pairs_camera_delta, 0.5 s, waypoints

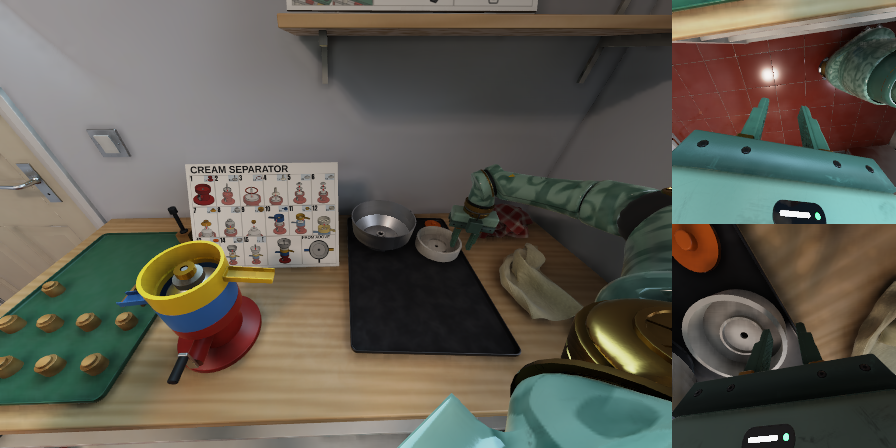R 384 61 689, 0 79 61, 95 19 -25, 34. L -524 318 219, 0 79 61, 95 20 -25, 42. Base. Head -32 38. Camera 513, 0 -79 -61

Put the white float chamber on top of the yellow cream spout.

R: position x=+0 y=+0 z=+0 rotation rx=+0.1 ry=+0.0 rz=+0.0 grip=-34 | L: position x=+0 y=+0 z=+0 rotation rx=+0.0 ry=+0.1 rz=+0.1
